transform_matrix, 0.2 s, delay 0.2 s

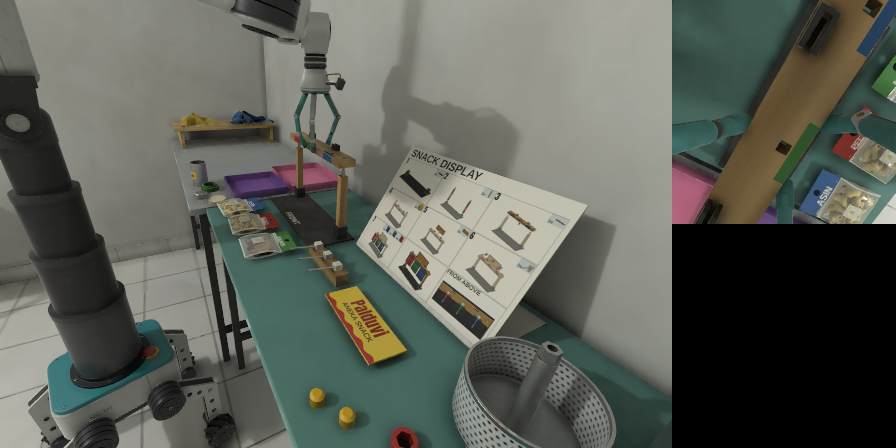R 616 -192 232, 1 -1 -100, -96 28 -1, 61, tips 0 -37 200, 31 20 200, -32 19 199. Base. Camera 29 -911 441, 62 65 -45, 74 -67 4
matrix: -0.277 -0.961 0.006 0.616 -0.961 0.277 -0.011 -0.192 0.009 -0.009 -1.000 0.232; gripper: 0.061; thumb: 0.000 -0.037 0.200; index: 0.031 0.020 0.200; middle: -0.032 0.019 0.199
base: 0.000 0.000 0.000

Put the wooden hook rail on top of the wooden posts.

matrix: -0.277 -0.961 0.006 0.616 -0.961 0.277 -0.012 -0.191 0.009 -0.009 -1.000 0.221; gripper: 0.047; thumb: 0.000 -0.024 0.197; index: 0.028 0.013 0.199; middle: -0.029 0.012 0.198
